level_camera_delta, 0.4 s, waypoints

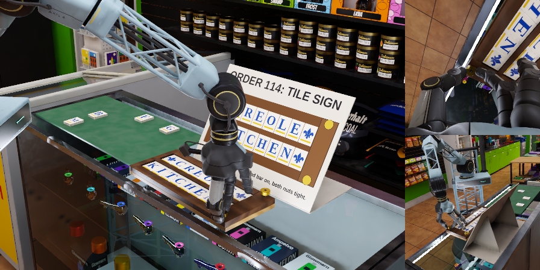R 52 630 1061, 1 100 5, 36 -5 93, 18, tips 0 -25 176, 30 103 173, 0 16 178, -30 104 172. Camera 678, 0 39 92, 100 -1 0

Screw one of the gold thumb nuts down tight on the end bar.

R498500499500513500484t500519493i500495503m500470485r500496501
